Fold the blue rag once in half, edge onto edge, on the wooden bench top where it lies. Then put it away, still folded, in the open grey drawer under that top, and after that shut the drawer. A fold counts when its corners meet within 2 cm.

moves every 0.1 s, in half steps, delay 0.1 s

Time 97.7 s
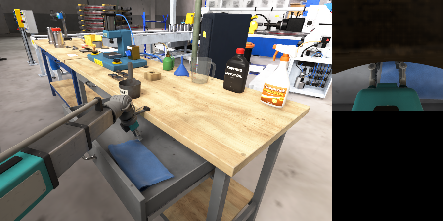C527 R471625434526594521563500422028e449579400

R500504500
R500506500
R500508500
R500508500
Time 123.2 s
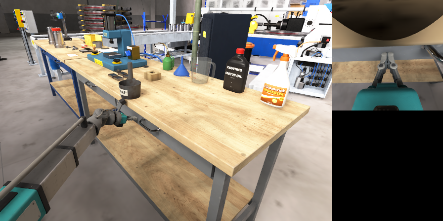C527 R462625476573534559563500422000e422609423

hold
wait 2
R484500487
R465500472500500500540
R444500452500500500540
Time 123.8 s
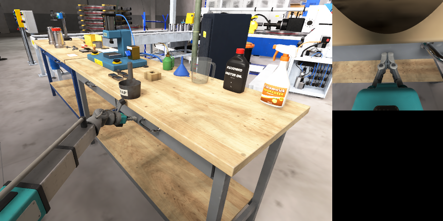C527 R460625476573534559563500423000e421609422

R433500442500500500540
R424500437500500500540
R426502438500500500540
R440500450500500500540
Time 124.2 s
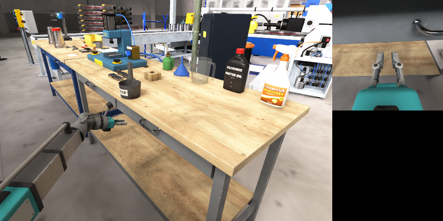C527 R446625464573534559563500423021e408609410

R457500466502500501540
R478502482
R492500494
hold
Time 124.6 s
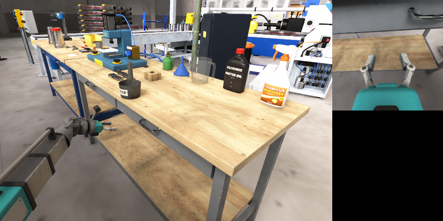C527 R437625456573534560563501423055e400609402

hold
hold
hold
hold
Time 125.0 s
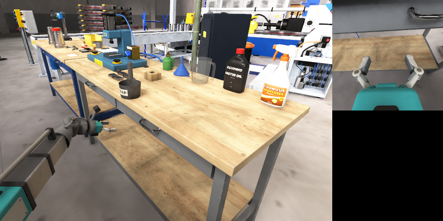C527 R437625456573534560563501423069e400609402

hold
hold
hold
hold
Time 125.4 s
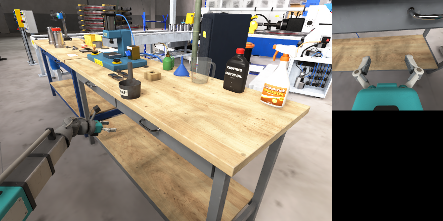C527 R437625456573534560563501423069e400609402

hold
hold
hold
hold
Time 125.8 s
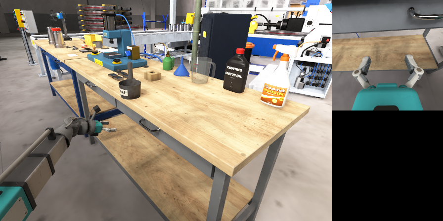C527 R437625456573534560563501423069e400609402

done
